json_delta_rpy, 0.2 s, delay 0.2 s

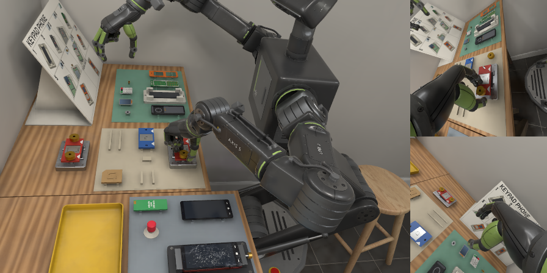R 531 0 221, 0 0 -100, 94 35 0, 62, tips 15 8 124, 24 85 125, 7 85 125, -10 41 66, -21 39 60. L 327 201 45, 0 0 -100, -57 82 0, 36, tips 15 -21 124, 24 -72 126, 6 -72 125, -10 -40 66, -21 -39 60. Camera 374 932 656, -11 -79 -60, -99 4 12

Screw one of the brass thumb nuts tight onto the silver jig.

{"left": {"grip": 0.21, "thumb": {"thumb_x": 0.1, "thumb_y": -3.6, "thumb_z": 0.0}, "index": {"index_x": 0.0, "index_y": 4.7, "index_z": 0.0}, "middle": {"middle_x": 0.0, "middle_y": 3.8, "middle_z": 0.0}}}
